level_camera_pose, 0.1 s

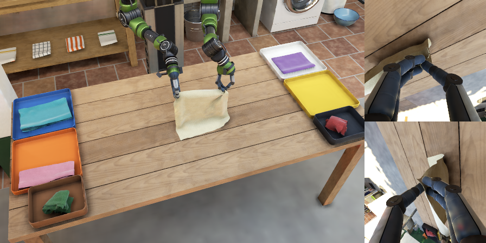R -30 1175 1241, 16 84 -51, -9 53 84, 0, tips 0 -6 146, 12 3 147, -12 6 148. L 220 1193 1309, 6 98 -18, 96 -10 -25, 0, tips 0 2 145, 12 -9 147, -12 -11 146. Base. Camera 1393, 0 74 67, 100 0 0
R492794560516584449491553584000t500500500i500500500m500500500 L555798577506598482596490475000t500500500i500500500m500500500 B500500500

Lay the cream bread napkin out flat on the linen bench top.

R490800567517583447492555583000t500512495i500491496m500490495 L553805583505599484597491477000t500494497i500507498m500503499
